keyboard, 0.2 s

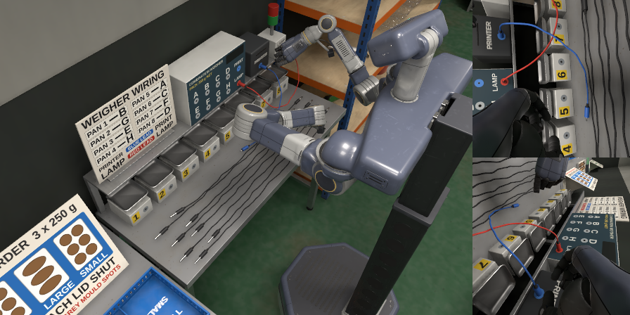R 168 958 1414, -52 70 49, -61 10 -79, 9, tips 18 30 106, 18 64 108, 6 43 74, -10 40 66, -21 39 60. L 109 1093 1138, -69 71 -14, 20 0 -98, 13, tips 18 -27 106, 18 -67 108, 6 -43 74, -10 -40 66, -22 -39 60. Base. Camera 1236, 0 74 68, 100 1 0

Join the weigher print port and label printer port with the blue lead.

R> x1 L> a10 f32 s5 q6
